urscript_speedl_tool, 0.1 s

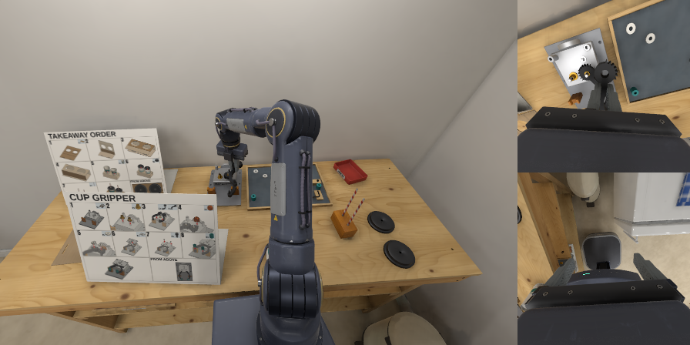R 406 433 -90, 0 100 0, 11 0 -99, 110. L -101 568 596, 1 100 0, 95 -1 -32, 10. Base. Head 84 45. Camera 687, 0 71 71, 100 0 0

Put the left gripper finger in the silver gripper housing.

speedl(in_tool([0.000, 0.000, 0.000, 0.00, 0.00, 0.00]), a=5) # right
rq_move(0) # right
speedl(in_tool([-0.075, -0.149, 0.023, -0.02, 0.00, 0.16]), a=5) # left
rq_move(254) # left
set_base([0.000, 0.000, 0.00])
set_head([0.00, 0.00])
